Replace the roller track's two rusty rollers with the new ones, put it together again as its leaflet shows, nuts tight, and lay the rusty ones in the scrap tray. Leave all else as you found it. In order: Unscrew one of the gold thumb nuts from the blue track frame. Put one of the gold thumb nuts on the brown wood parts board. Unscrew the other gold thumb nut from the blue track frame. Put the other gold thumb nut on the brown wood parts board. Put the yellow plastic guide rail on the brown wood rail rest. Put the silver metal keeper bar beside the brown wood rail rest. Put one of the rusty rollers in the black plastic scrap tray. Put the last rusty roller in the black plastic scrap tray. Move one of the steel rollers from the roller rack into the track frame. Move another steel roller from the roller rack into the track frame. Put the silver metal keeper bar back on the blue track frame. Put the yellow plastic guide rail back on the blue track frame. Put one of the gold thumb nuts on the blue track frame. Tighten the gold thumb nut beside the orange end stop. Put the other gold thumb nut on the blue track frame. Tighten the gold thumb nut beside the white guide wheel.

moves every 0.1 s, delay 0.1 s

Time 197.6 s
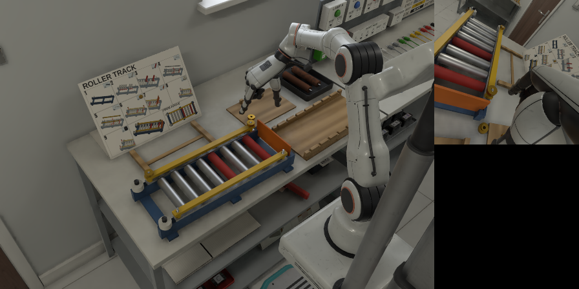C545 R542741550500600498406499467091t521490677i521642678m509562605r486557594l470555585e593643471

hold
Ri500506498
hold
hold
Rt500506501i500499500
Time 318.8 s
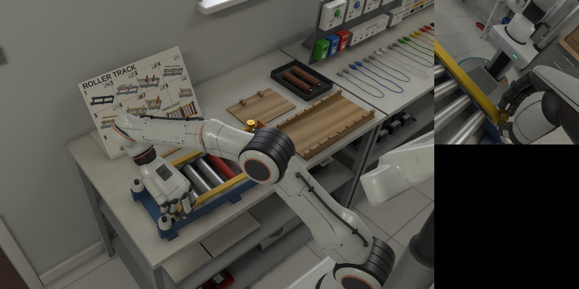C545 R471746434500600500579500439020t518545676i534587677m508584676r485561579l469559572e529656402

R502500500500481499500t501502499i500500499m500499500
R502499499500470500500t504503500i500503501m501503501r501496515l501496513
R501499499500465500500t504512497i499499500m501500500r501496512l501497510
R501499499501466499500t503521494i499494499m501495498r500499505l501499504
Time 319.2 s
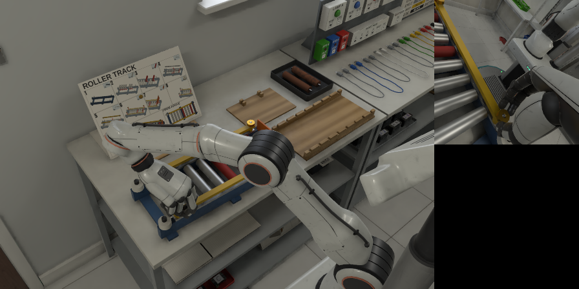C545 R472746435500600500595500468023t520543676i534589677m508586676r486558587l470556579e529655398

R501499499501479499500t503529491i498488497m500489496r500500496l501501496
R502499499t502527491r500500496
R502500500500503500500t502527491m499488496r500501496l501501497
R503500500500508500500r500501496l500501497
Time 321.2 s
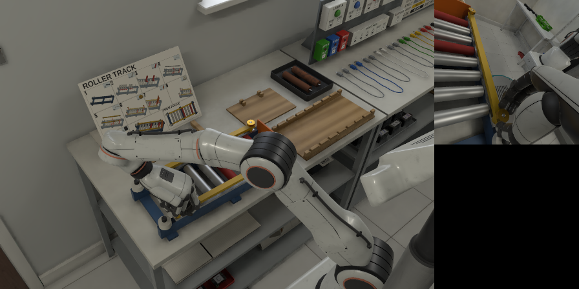C545 R472746434500600499600500497026t520542676i533589677m508589677r486559580l469559572e529652394

R501499499501451500500t502501501i500502501m501499501r500498514l501496512
R501499499501451500500t502500501i500503501m501501501
R501500500501454500500t502507499i500498500m500497499r500499507l501499505
R501500499501472500500t500503500i501499501m500498500r500500502l501500501
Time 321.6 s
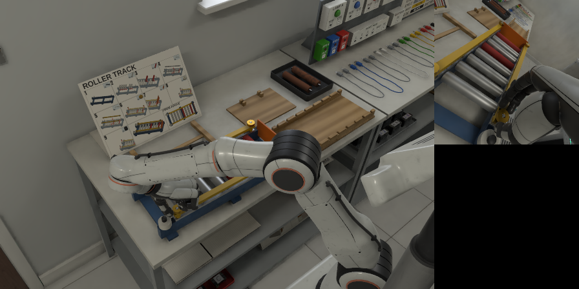C545 R472746435500600500575500566028t521541677i533592678m509590678r486557593l469555584e539641384

R500500499t500505500i501493500m500495500
R500501500501503500500t500499500i500490500l501500501
R501500501500509501500i500499500m500495500
R502500500500524501500t501511497i499496498m500496498r500500498l501501499
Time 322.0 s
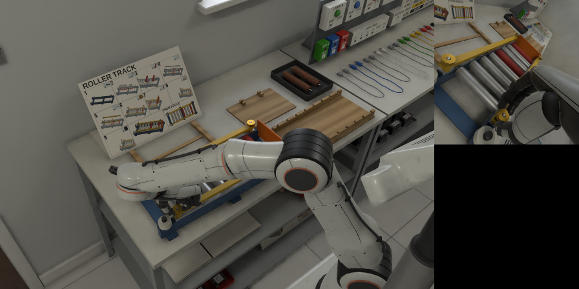C545 R472746435501600501566499575021t521544677i534586679m509586678r486557594l470555584e544638381

R501501500500541500500t502524494i498491497m500491496r500500496l501501496
R500501500500550500500t503532490i497485495m499488494r500500496
R501501501499551500500m499486494r500500496l501501496
R502501501499551501500t507530490r500500496l501501496
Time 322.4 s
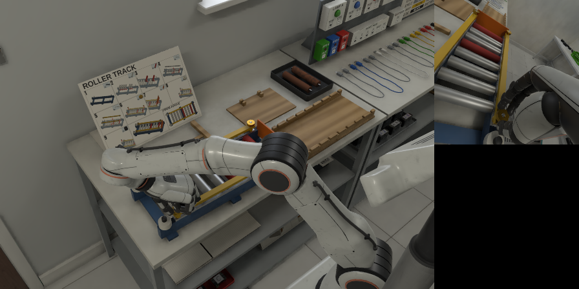C545 R472746434500600502597499525018t517546676i534586678m509585678r486557590l470556581e534646387

R502501500499552501500t509530490r500500496
R502501500499551501500t511530490m499484493r499501496l500500497
R503500501499548500500t512528490i497487495r499501496l500500497
R503499502499531501500t510526491i497487496m500493497r500501496l500501497
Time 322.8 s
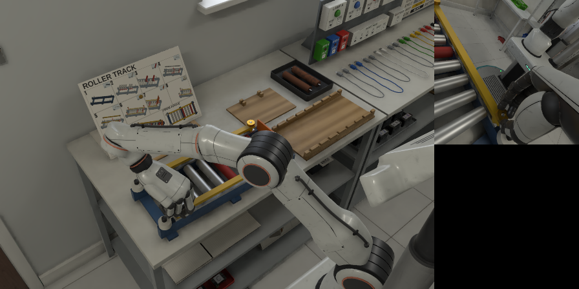C545 R471746434501600501588500452008t513551675i534583677m508578675r486557585l470557577e528655398

Rm500494497r500501496l500501497
R503499502499502501500m500493497
R503499502i497486495r500502498l499501498
hold
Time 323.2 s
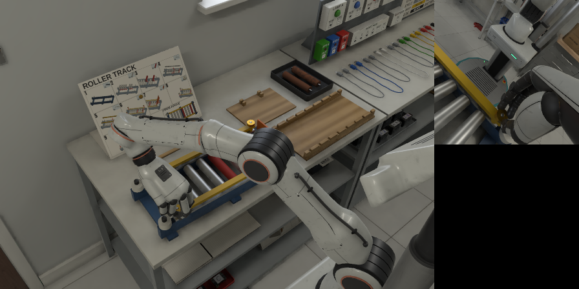C545 R471746434501600500578499437007t512552675i534584678m508577675r486559580l470558573e529656402

Rt510519494i498489496m500495498
R504499503501499500500t504507498i499496499m500498499r500499500l501500501
R504498504501497500500t501500500i500501500m500501500r500499501l501499501
Rt501499500
Rt502500500i500501500m500501500
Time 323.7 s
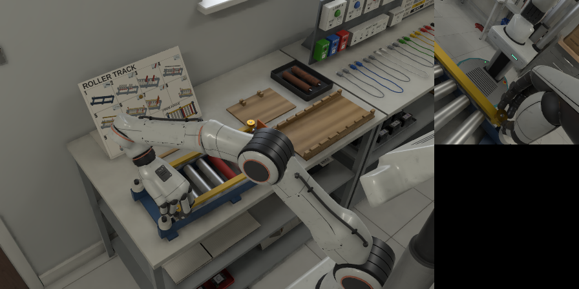C545 R471746434501600500579499439011t510550675i534586678m508579675r486559580l470558573e529656401

R502499503t502500499i500501499m500501499
Rt505496500i500505499m500506499r500499502l500499502
Rt510490501i499510499m501513501r499500505l500500504
Rt514489502i499508500m501514502r500499505l500499504
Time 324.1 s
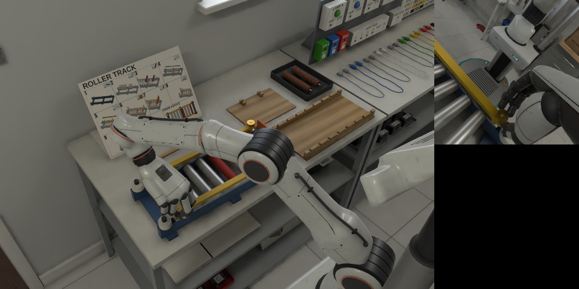C545 R471746434501600500579499439018t509547674i534589678m508583675r486559581l470558574e529656402

R502499500500500501500t511493502i500503501r500499509l501498508
Rt504497501i500500501
R501498500500501500500t499500500m500500501r500500506l501499505
Rt498503500i500499500m500499501r500500503l500500503
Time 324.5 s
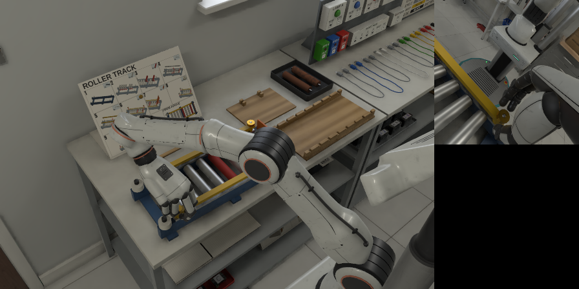C545 R472746435500600500579500439039t523536677i534596678m509597677r486557591l470555582e529656402

R501499501500498500500t499506499i500497499m500499500l500500501
R502499500500493500500t501513497i500494498m500497498r500500497l500501498
R501498499500481500500t501500500i500499500m500499500r499500500l500501500
R501498499500469500500t500505499i500498500m500496499r500500499l500500499
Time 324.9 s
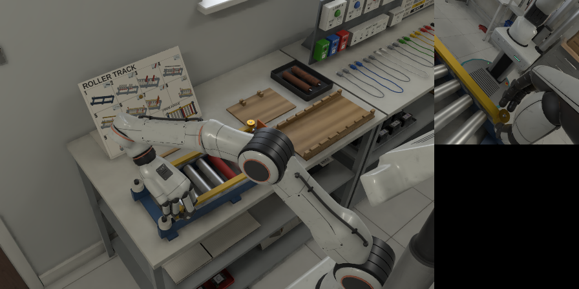C545 R472746435500600500582500442030t522542676i533593677m509595677r486557593l470555584e529656401

R501499498500464500500t501512497i499495499m500493498r500501497l501501497
R501499499501466500500t501517495i499491498m500491497r500500496
R502499499501480499500t501521493i499491497m500491497r500500496l501501496
Rt500523492i499491497m499493497r500500496l501501497
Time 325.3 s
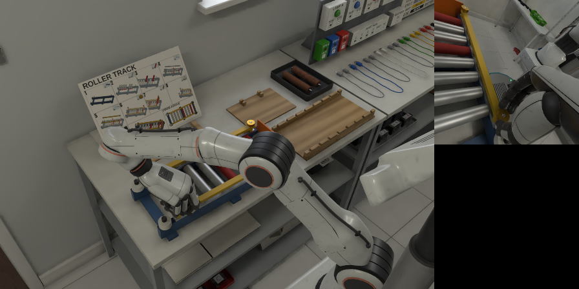C545 R471746435500600500599500487021t524546675i533588677m509588675r486558589l470557581e529653394

R502499499500502500500m499494498r500501496l500501497
R502499499500507500500t498524492i499491498m500493498r500501496l500501497
R503499499500519500500i499490498m500492498r500501496l500501497
R503499499500531500500t499524492m500491497r500501496l500501497
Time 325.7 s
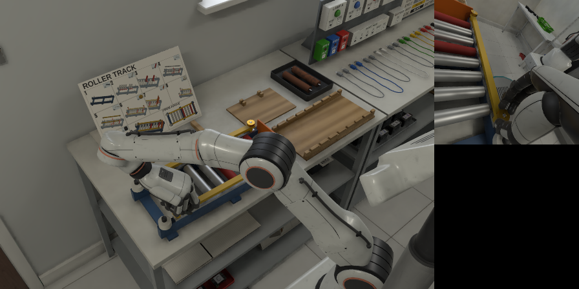C545 R471746435500600500599500489019t525547675i533587676m508587675r486558585l470558577e529653394

R503500499500538500500t500525492r499501497l500501497
R502500498499536500500t504525492m499489496r499501497
R502499498499523501500i498494498r499502498
R502499498499509501500t509525492l500500499
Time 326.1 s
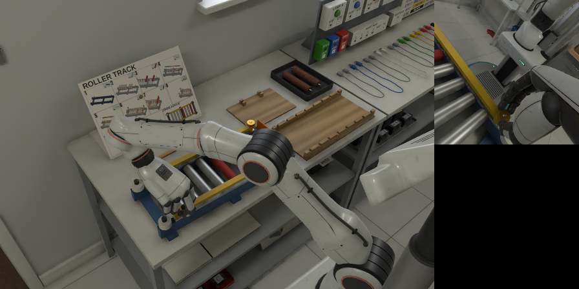C545 R472746435501600501582500443018t517547675i534584676m508588676r486559580l469559573e529656401

hold
Rt512525492i498493498
Rt509519495i498494498m500492497
R501500496499500500500t503506498i499498499m500497499
R501500495500499500500t499500500i500500499m500501500
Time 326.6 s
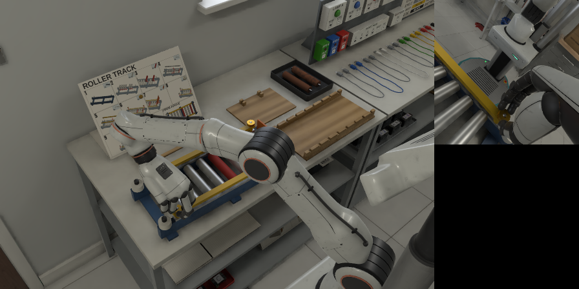C545 R472746435500600501578500438017t517548675i534585677m508588676r485561579l468559572e529656402

R501500495500497500500t500499500i500501500
R501500496499492500500t500501500
R501500497499476500500t500501499m500501500
R501500498500459500500t505499501i499504501m501500501r500496514l502496512
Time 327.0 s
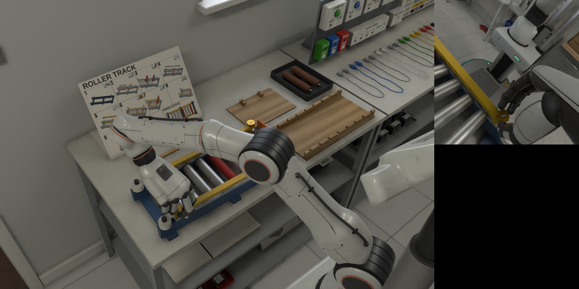C545 R472746434500600500582500443023t517544676i534587677m508589676r485561579l468559572e529656401

R501499498501450500500t505506500i499501501
R501499499501452499500t505517496i499494498m500495498r500499508l501498507
R501499499501470499500t504527491i498487496m499490495r500501497l501501497
R502499499501491499500t503528490i498486495m499489495l501501496
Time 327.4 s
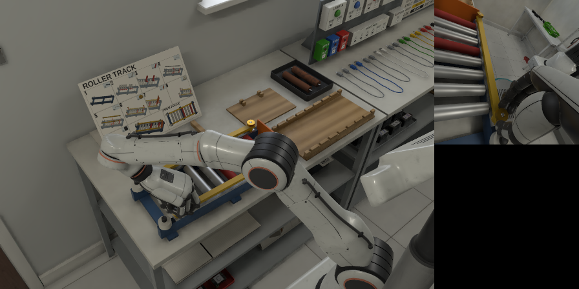C545 R472746434500600500600500506021t521546676i533589678m509588677r486557592l470555583e530650391

R502499500500502500500t502525491i498486496m500493498r500500496l501501496
R502499500500508500500r500501496l501501497
R503499500500525500500m500495498r500501496l500501497
R503500500500543500500r500501496l500501497
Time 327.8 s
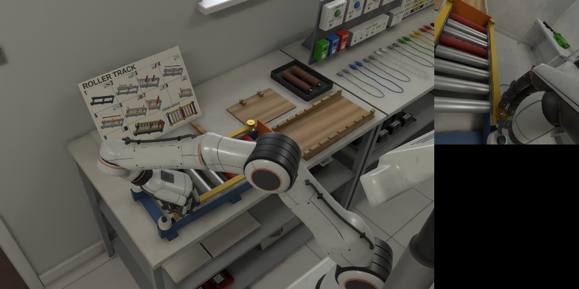C545 R471746434500600500600500509017t521548675i534588678m508584675r486558586l470557578e531650391

R502500500500551500500t505526491r500501496l500501497
R503500500500549500500t509526491m500494498l500501497
R503500499499532501500t513525491r500501497l500501498
R503499499498512501500t517525491r499502498
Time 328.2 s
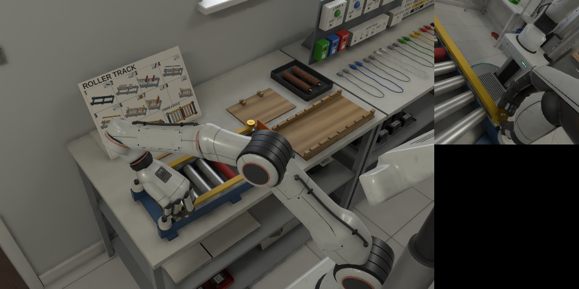C545 R471746434501600502584500445014t511550674i535587677m508583675r486559581l470558574e529656400

Rt518525492m500497499l500501499
Ri497486495
Rt513519494i498489496m500499499
R505499503500499500500t504507498i499496499m500499500
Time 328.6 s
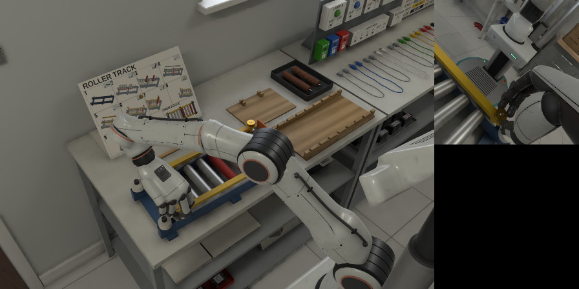C545 R471746433500600500578500437013t513550675i534587678m508580674r485560580l469560572e529656402

R506496503501497500500t500501500i500501500m500501500r500499500l500499500
R506486503501497500500t501500500
R507475502500494500500t502502500
R512470499500481500500t502501499i500501500m500501500
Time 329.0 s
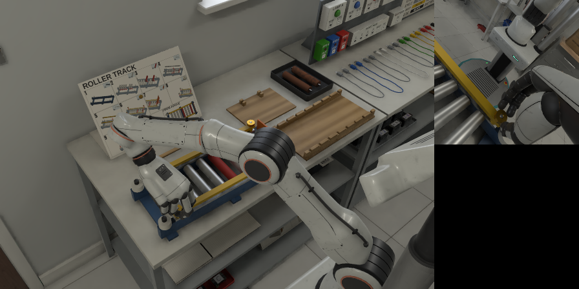C545 R472744434500600500580500440015t511548675i534587677m508581674r486560580l468559572e530655401

R516470495500466500500t504493501i500506501m500508502r500499506l501500502
R519471492501459499500t506486502i500512501m500516503r500499505l502497508
R520474493501458498500t506481502i500516500m500520503r500498510l501498505
R520475494501458498500t504480501i500518500m501520502r500499507l502497505
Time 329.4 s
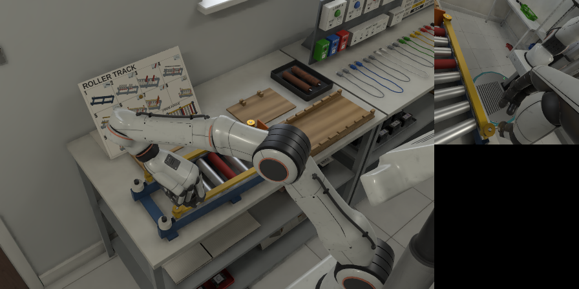C545 R478731433499600500598501480028t516542676i534594678m508589676r486558584l469558575e537645392

R519475495501459498500t502481500i500518500m501519501r500499506l501498504
R515479496501467499500t501482500i500518500m500518500r500500503
R511484497501476499500t501482500i500517500m500518500r500500503l500500503
R507492498500487499500t501482500i500517500m500518500
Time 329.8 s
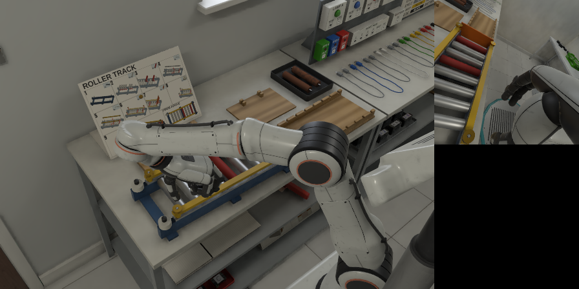C545 R485722431499600500593501537077t520518676i534617678m509615678r486557592l470554582e552634381

Rt501482500i500517500m500518500l500501502
Rt500482500i500517500m500517500
Rt500484499i499510500m500516500
Ri500507498
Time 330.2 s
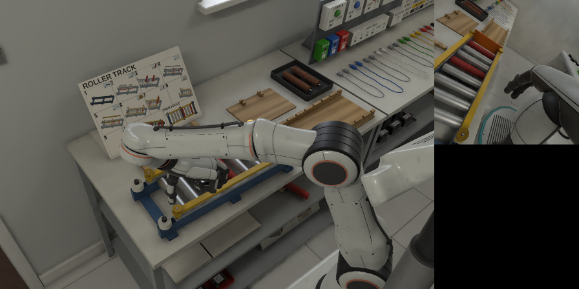C545 R487720430500600500588500548125t521494677i534641679m509639678r486557594l469555584e556632379

hold
hold
Rt500499500
Ri500506498
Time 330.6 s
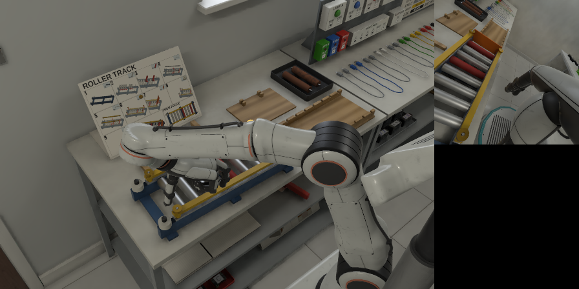C545 R487720430500600500588500547136t521485675i534642679m509649678r486557594l469555584e555632379

hold
hold
hold
hold
hold
